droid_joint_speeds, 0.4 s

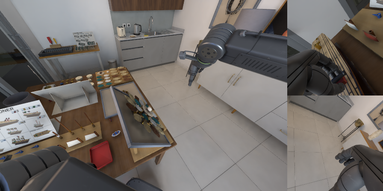R joints 112 25 -94 94 76 -81 71, 567 -40 1260, 0 0 -100, 100 0 0, 81, tips 13 -10 103, 18 89 104, 3 89 105, -11 90 102, -24 88 86. L joints -49 20 66 83 15 -70 80, -93 685 860, 0 0 -100, 71 -71 0, 13, tips 13 -26 104, 20 -52 105, 5 -52 105, -8 -36 47, -18 -35 43. Torso joints 840. Base. Camera 128 31 1514, 67 26 -69, 35 -94 0

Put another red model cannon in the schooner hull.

[0.00, 0.00, 0.00, 0.00, 0.00, 0.00, 0.00, 0.00, 0.000, 0.000, 0.000, 0.000, 0.000, 0.000, 0.000, 0.000, 0.000, 0.000, 0.000, 0.000, 0.000, 0.000, 0.000, 0.05, 0.03, -0.02, -0.10, -0.02, 0.04, 0.01, 1.00, 0.000, 0.000, 0.000, 0.000, 0.000, 0.000, 0.000, 0.000, 0.000, 0.000, 0.000, 0.000, 0.000, 0.000, 0.000, 0.000, 0.000, 0.000, 0.000]
